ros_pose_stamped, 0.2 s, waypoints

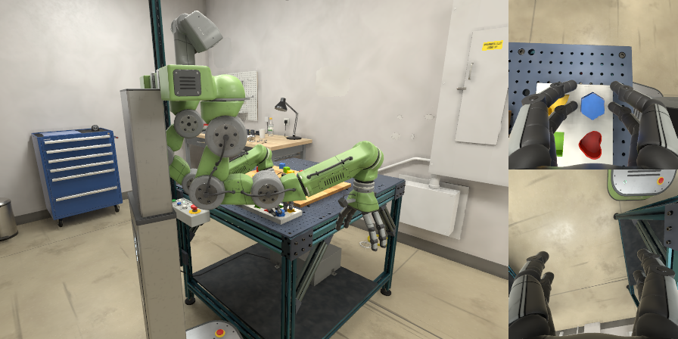R 451 -365 89, 0 0 -100, 0 100 0, 126, tips 18 -74 147, 18 74 147, -18 74 147, -18 -74 147. L 401 1 50, 13 -49 -86, -96 -26 0, 48, tips 18 32 146, 18 -32 146, -18 -33 147, -18 33 147. Base. Camera -224 -949 523, 45 86 -25, 89 -46 -1
right_pose: {position: {x: 0.4508, y: -0.3651, z: 0.0889}, orientation: {x: 0.000, y: -1.000, z: 0.000, w: 0.001}}
right_gripper: {position: 0.1261}
right_thumb: {thumb_x: 0.0184, thumb_y: -0.0738, thumb_z: 0.1467}
right_index: {index_x: 0.0184, index_y: 0.0737, index_z: 0.1467}
right_middle: {middle_x: -0.0184, middle_y: 0.0737, middle_z: 0.1467}
right_ring: {ring_x: -0.0184, ring_y: -0.0737, ring_z: 0.1467}
left_pose: {position: {x: 0.4010, y: 0.0010, z: 0.0501}, orientation: {x: 0.768, y: -0.585, z: 0.208, w: 0.158}}
left_gripper: {position: 0.0481}
left_thumb: {thumb_x: 0.0184, thumb_y: 0.0322, thumb_z: 0.1463}
left_index: {index_x: 0.0184, index_y: -0.0320, index_z: 0.1463}
left_middle: {middle_x: -0.0184, middle_y: -0.0326, middle_z: 0.1467}
left_ring: {ring_x: -0.0184, ring_y: 0.0325, ring_z: 0.1466}
base: {forward: 0.0000, left: 0.0000, turn_left: 0.000}

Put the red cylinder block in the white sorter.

right_pose: {position: {x: 0.4509, y: -0.3646, z: 0.0892}, orientation: {x: 0.000, y: -1.000, z: 0.000, w: 0.000}}
left_pose: {position: {x: 0.4026, y: 0.0040, z: 0.0774}, orientation: {x: 0.767, y: -0.586, z: 0.209, w: 0.157}}
left_gripper: {position: 0.0497}
left_thumb: {thumb_x: 0.0184, thumb_y: 0.0324, thumb_z: 0.1462}
left_index: {index_x: 0.0184, index_y: -0.0324, index_z: 0.1462}
left_middle: {middle_x: -0.0184, middle_y: -0.0333, middle_z: 0.1466}
left_ring: {ring_x: -0.0184, ring_y: 0.0333, ring_z: 0.1466}
base: {forward: 0.0003, left: -0.0006, turn_left: 0.000}
